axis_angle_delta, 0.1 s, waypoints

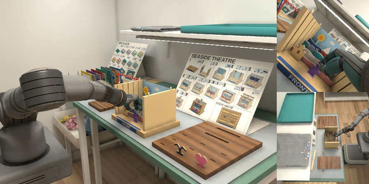R 487 -8 75, 36 13 -92, 93 5 37, 0, tips 14 39 101, 18 50 106, 4 49 106. Base. Camera -33 -779 445, 55 78 -29, 81 -58 -2

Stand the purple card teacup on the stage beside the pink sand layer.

position: 0.1 -0.1 -0.4; thumb: 0.0 0.8 -0.4; index: 0.0 -0.6 -0.2; middle: 0.0 -0.4 -0.2
base: 0.1 0.1 0.0
